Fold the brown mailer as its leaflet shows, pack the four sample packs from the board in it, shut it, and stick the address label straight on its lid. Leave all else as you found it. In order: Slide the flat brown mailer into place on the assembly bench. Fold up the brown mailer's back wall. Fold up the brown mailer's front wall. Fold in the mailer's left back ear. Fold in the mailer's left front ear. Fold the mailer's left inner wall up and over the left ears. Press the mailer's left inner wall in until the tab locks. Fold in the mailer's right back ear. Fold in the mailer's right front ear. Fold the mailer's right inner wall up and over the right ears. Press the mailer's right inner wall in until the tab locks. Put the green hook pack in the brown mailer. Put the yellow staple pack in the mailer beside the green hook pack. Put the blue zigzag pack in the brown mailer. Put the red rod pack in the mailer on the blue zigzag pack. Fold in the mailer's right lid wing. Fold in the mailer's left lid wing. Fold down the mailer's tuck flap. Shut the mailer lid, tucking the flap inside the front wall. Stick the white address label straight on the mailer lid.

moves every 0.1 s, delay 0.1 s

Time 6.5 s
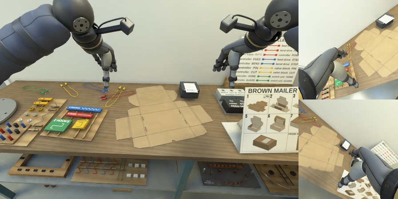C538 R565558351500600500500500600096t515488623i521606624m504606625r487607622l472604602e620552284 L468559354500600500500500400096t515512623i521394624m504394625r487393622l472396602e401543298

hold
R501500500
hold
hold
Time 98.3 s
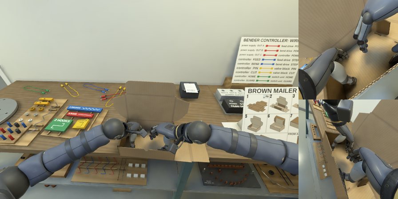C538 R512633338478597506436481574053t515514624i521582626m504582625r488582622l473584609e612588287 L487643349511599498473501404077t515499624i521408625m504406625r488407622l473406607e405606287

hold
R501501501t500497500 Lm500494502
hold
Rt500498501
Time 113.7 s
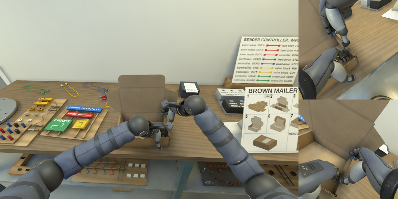C538 R522624364474597502488495599080t516499624i521594626m504594625r488594622l472594607e585616285 L517641345528595485475492404055t515488624i521418625m504418626r488417622l473416609e425610294

R500521499 L506501502
R500526499 L504501502
R500529499t498500501
R500530499t497501501
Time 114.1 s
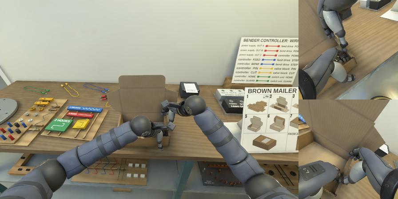C538 R523625365474596501487496599081t517499624i521594626m505593625r488594622l472594607e585616286 L518641345528595485475492403055t515488624i520419625m504418626r488417622l473416609e427610295

Rm498502501 Li501500500
R499530498501501499500t496501501 Li502500500
hold
Rt495502500
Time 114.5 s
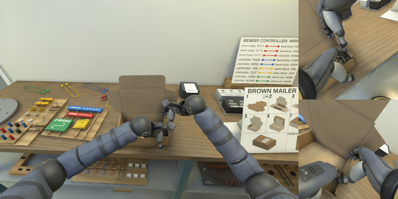C538 R523625365474597501487496599080t517499625i521594626m505593625r488594622l472594607e585616287 L518641345528595485475492403055t515489624i520419625m504418626r488417622l473416609e427610295

R500529498
R500523498m498503502 L500501501
R500515499t495501500 L497501500i502499500
R499508499t495501500
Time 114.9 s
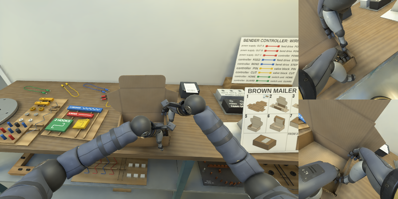C538 R522624365474597501488496599080t516500625i521594626m504594625r488594622l472594607e585616286 L518640344528595485475492403055t515489624i521418625m504418626r488417622l473416609e426611294

R499501499t495501500 Li500500501
R499500500 Li499500500
R499501501t498500500
R499506500t502499500
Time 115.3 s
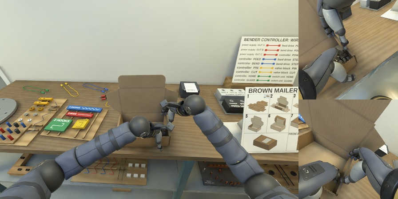C538 R522624364475597501488495599080t511500625i521594626m503595626r488594622l472594607e584616285 L517640343528595485475492404055t515489624i522418626m504418626r488417622l473416609e425610293

R499510499
R500516499t503500500m501500499 L502501501
R500520499t504499500m501499499 L505501502
R499525499m501499499 L504501502
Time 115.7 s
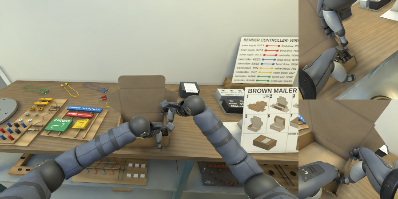C538 R522624365474597502488495599081t513499624i521594626m503596626r488594622l472594607e584616286 L518641344528595485475492404055t515489624i521418625m504418626r488417622l473416609e426611294

R499529499m501499499
R499530498t504501500
L502502503499501500500
Rt503502501
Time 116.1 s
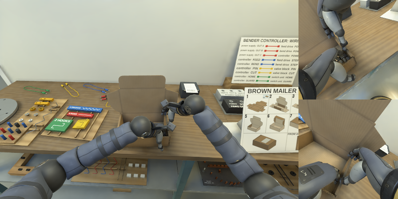C538 R523625366475597500487496599082t514498624i521594626m505595624r488594622l472594607e584616287 L518641344528595485475492403055t515489624i520418625m504418626r488417622l473416609e427611295

Rt503502501m499498501
R498528498
R498522498 L499502502i502499500
R499516498t503503501 L496502501
R499509498m498497501
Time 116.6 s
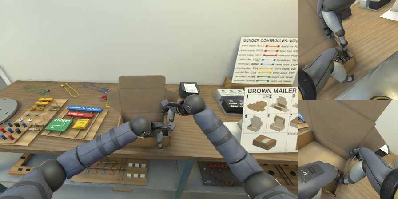C538 R522624365475597500487497599081t515499624i521594626m505596625r488594622l472594607e584616286 L517641344528595484475491404055t515489624i522418625m504418626r488417622l473416609e426611294

R499503498
R499499499t503502501m498496501 Li499500500
R499496499
R499495499t499499500
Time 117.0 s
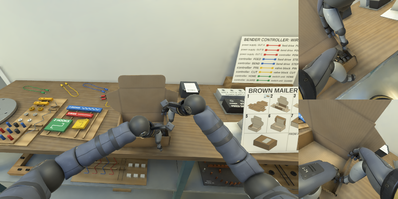C538 R522624364475597501488496599078t517501625i521594626m503593625r488594622l472594607e584616285 L517641343528595484475491404055t515489624i521418625m504418626r488417622l473416609e425610293

Rm501501500
Rt498498500
Rt499499500m501502500
hold
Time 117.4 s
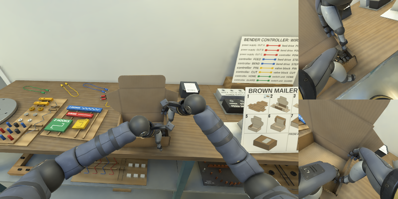C538 R522623364474597502488495599080t516499625i521594626m504594626r488594622l472594607e584616285 L517641343528595484474491404055t515489624i521418625m504418626r488417622l473416609e425610293

hold
R499502500500499500500
R499504500
R499505500
R500505500
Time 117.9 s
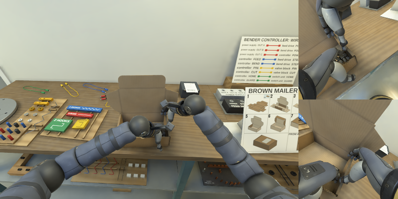C538 R522624364474597501487495599080t516499625i521594626m504594626r488594622l472594607e584616285 L517641343528595484474491404055t515489624i521418625m504418626r488417622l473416609e425610293

R500507499
R501510499
R501514500t499500500 L503500500
R501519500t497500500 L505501501
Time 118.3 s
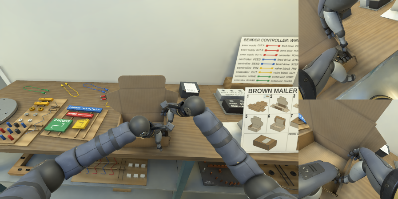C538 R522625365474597502487495599081t518499625i521594626m504594625r488594622l472594607e584617285 L518641344528595484474491404055t515489624i521418625m504418626r488417622l473416609e426611294

R500523499t496501499 L504501502
R500524499 L502501502
Rr499499501
R500522501t496501500m498500500r498499502
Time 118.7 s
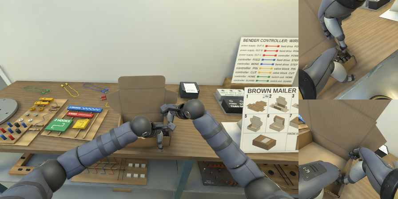C538 R522627365474596507488490599081t517499624i521594626m505595625r489596620l472594607e585618284 L518640344528595484475491404055t515489624i521418625m504418626r488417622l473416609e427611295

R500521501t495501500r498498502
Li501501500
Rm498500500r498498503
Rm498500500
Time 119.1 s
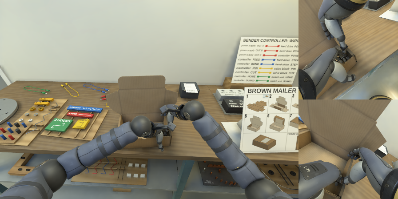C538 R522627365474596507488489599081t515499624i521594626m505595625r488596620l472594607e585619284 L518640344528595484475491404055t515489624i521418625m504418626r488417622l473416609e427611295

R501515501 L498503502
R500509501m497500500r498497503 L496504501i500500501
R500503501 L497505501
R500498501t499501501 L499504501i499500500
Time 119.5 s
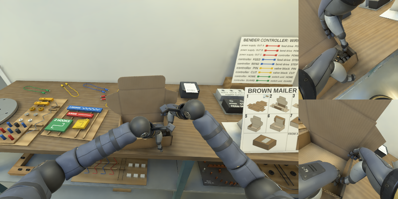C538 R522626364475597505488491599080t513500624i521594626m504595625r487596622l472594607e585618284 L517641343528595484474492404055t515489624i522418626m504418626r488418622l473416609e426611293

R502494501t501500501r499497501
R503491500t502500500m499499500
R502493500m500499500r501500499 Lr499499500
R500497500499501500500t502499500m502500500r501501498
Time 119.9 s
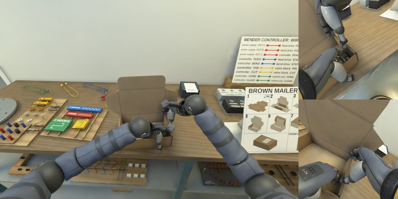C538 R522623364474597502488495599079t514500624i521594626m502594625r487593623l472594607e585616285 L517641343528595484474492404055t515488624i521419625m504418626r488418621l473416609e425611293

Rt501499500 Lr499499500
Rr501501499
R500501500500499500500
R502501501500496500500
R503502502500494500500 Lr499499501
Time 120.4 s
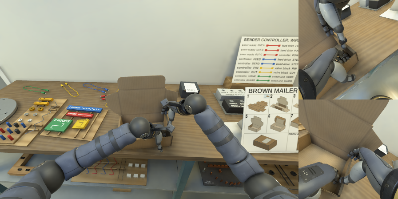C538 R522623364475597501487495599080t515499624i521594626m504594625r488594621l472594607e585616285 L517641343528595484474492404055t515488624i521418625m504418626r488418621l473416609e425611293

R502502501500495500500
R501503500 Lr498499501
R500505500
R500506501 Lr499498500
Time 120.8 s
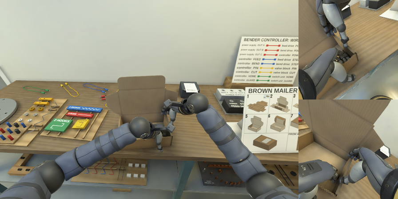C538 R523624364475597500481496598080t515499624i521594626m504594625r488594621l472594607e586616285 L517641343528595485474492404055t515488624i521418625m504418626r487418622l473416609e425611293

R500509501
R500513500
R500517499t499502500 L500501501
R500522500 L502498502
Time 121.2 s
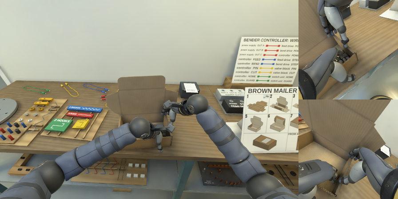C538 R523625365474597500481495598082t516498624i521594626m504595625r488594621l472594607e586616286 L517641343528595485474492404055t515488624i521418625m504418626r487417621l473416609e426611293

R500527500 L505498503500497500500
R500531499t497503501 L507500504500494500500r500501500e507499503
R500532499t497504501 L507502504r501501500
Rt496504501 L506502505
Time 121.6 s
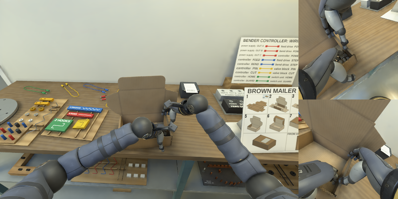C538 R524625366474597499481496598082t517497624i521594626m505594624r488594621l472594607e586616287 L519640344529595486479492402055t515488624i521418625m504418626r487417622l473416609e428611295

Rt495505501m498500502 L504503505
R499532498m498501502 Li501499500
Rt495506501m498501502 L502502504499500500500
Rt495507501m498501502
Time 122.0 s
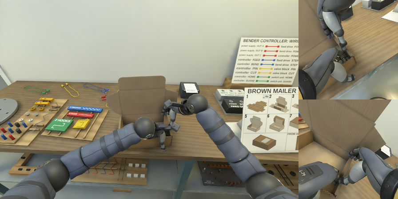C538 R524625366474597499481496598082t517497624i521594626m505594625r488594621l472594607e586616287 L520640344529595486480492402054t515488624i520420625m504418626r488417622l473416609e429611296

R500533499t494507501 Li501498500
R500537499m498501502 Li502497500
R500541499t494508501 L503502504
R501504505499500500500 L501503505499500500500
Rt494509501 L501503505
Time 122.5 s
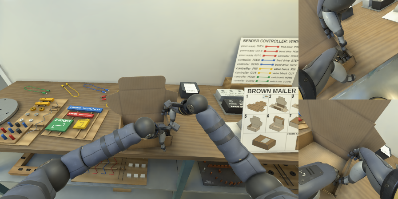C538 R524624366476597497480498598078t513502625i521594626m504595626r488594621l472594607e586615288 L521640344529595486481492402055t515488624i521418625m504418626r488417622l473416609e430611296

Rt500501500
Rt503497500m500501500 Li499500500
Rt504496500
Rt504495499 Li499501500
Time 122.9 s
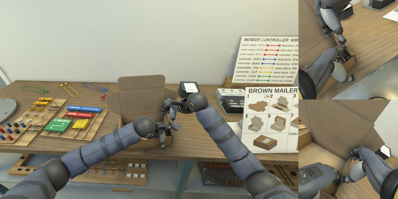C538 R524624366475597499481496598076t512504625i521594626m503595626r488594621l472594607e585615286 L520640344529595486480491402056t515488624i521417625m504418626r488418622l473416609e429611294

Rt503494499m501499499 Li500501500
Rt503494499 L499500501
R500502499 L486493499501499502500
R499499499 L469484498502497505500
